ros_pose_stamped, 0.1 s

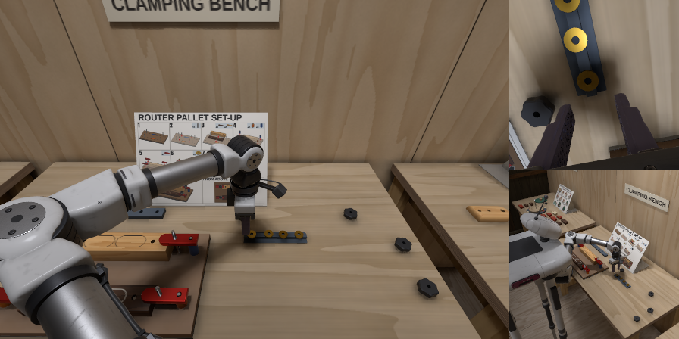R 703 23 69, 0 0 -100, -100 0 0, 42. Base. Head 0 37. Camera 257 0 581, 80 0 -60, 0 -100 0
pose: {position: {x: 0.7034, y: 0.0226, z: 0.0694}, orientation: {x: -0.709, y: 0.705, z: 0.000, w: 0.003}}
gripper: {position: 0.0415}
base: {forward: 0.0000, left: 0.0000, turn_left: 0.000}
head: {pan: 0.000, tilt: 0.640}

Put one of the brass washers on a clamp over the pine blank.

pose: {position: {x: 0.7039, y: 0.0200, z: 0.0677}, orientation: {x: -0.709, y: 0.706, z: -0.002, w: 0.003}}
head: {pan: -0.002, tilt: 0.640}
